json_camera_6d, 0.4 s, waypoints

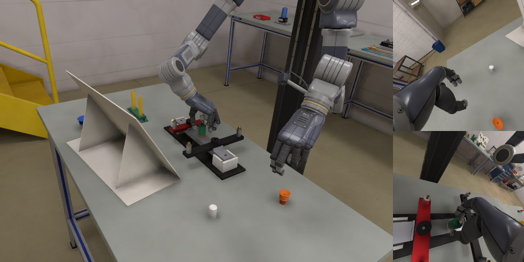R 22 -13 1125, -5 87 50, 100 4 4, 37, tips 15 21 124, 24 73 125, 6 73 125, -10 41 66, -22 40 59. L 212 78 767, -5 87 50, 68 -34 65, 44, tips 15 -17 124, 23 -76 126, 6 -76 125, -10 -40 66, -21 -39 59. Base. Camera 635, 5 -87 -50
{"right": {"position": [0.022, -0.013, 1.125], "rotation": [-0.012, -0.497, 0.868, 0.999, 0.040, 0.037], "gripper": 0.037, "thumb": [0.015, 0.021, 0.124], "index": [0.024, 0.073, 0.125], "middle": [0.006, 0.073, 0.125], "ring": [-0.010, 0.041, 0.066], "little": [-0.022, 0.040, 0.059]}, "left": {"position": [0.212, 0.078, 0.767], "rotation": [-0.736, -0.368, 0.568, 0.675, -0.340, 0.655], "gripper": 0.044, "thumb": [0.015, -0.017, 0.124], "index": [0.023, -0.076, 0.126], "middle": [0.006, -0.076, 0.125], "ring": [-0.010, -0.040, 0.066], "little": [-0.021, -0.039, 0.059]}, "base": [0.000, 0.000, 0.000]}

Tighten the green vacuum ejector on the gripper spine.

{"right": {"position": [0.021, -0.013, 1.127], "rotation": [-0.797, -0.335, 0.502, 0.602, -0.370, 0.708], "gripper": 0.038, "thumb": [0.015, 0.020, 0.124], "index": [0.024, 0.074, 0.125], "middle": [0.006, 0.073, 0.125], "ring": [-0.010, 0.041, 0.065], "little": [-0.021, 0.040, 0.059]}, "left": {"position": [0.213, 0.079, 0.767], "rotation": [-0.736, -0.368, 0.568, 0.675, -0.340, 0.654], "gripper": 0.045, "thumb": [0.015, -0.018, 0.124], "index": [0.024, -0.077, 0.126], "middle": [0.006, -0.077, 0.125], "ring": [-0.010, -0.040, 0.066], "little": [-0.021, -0.039, 0.058]}, "base": [0.000, 0.000, 0.000]}
